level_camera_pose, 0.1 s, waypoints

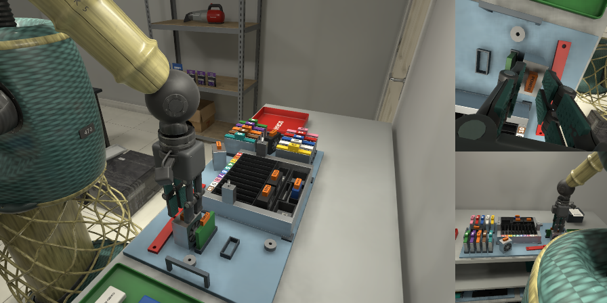R -90 384 433, 0 100 0, -88 0 47, 27. Base. Camera 1372, 0 51 86, 100 1 0
R478596358500600500412500547027 B500500500

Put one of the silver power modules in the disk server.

R478598358500600500412500547027 B501500500
